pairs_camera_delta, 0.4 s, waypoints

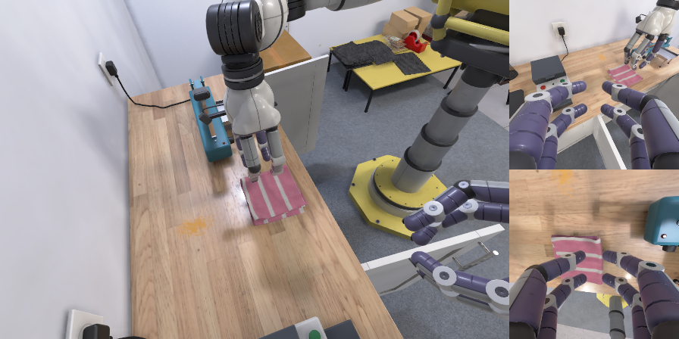R 15 -14 689, 15 72 68, -29 -62 73, 35, tips 30 -30 234, 29 30 234, -29 31 234, -29 -30 234. L 273 124 400, -79 24 57, 17 -80 58, 33, tips 29 29 235, 29 -29 234, -29 -29 235, -29 28 235. Camera 1469, -8 -60 -79

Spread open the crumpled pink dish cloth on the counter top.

R: position x=-4 y=+8 z=-10 rotation rx=+9.2 ry=-3.7 rz=+1.7 grip=+1 thumb thumb_x=+0 thumb_y=+0 thumb_z=+0 index index_x=+0 index_y=+1 index_z=+0 middle middle_x=+0 middle_y=+0 middle_z=+1 ring ring_x=+0 ring_y=-1 ring_z=+0 | L: position x=+0 y=+0 z=+0 rotation rx=+0.0 ry=-0.1 rz=+0.1 grip=-1 thumb thumb_x=+0 thumb_y=+0 thumb_z=+0 index index_x=+0 index_y=+0 index_z=+0 middle middle_x=+0 middle_y=-1 middle_z=+0 ring ring_x=+0 ring_y=+0 ring_z=+0
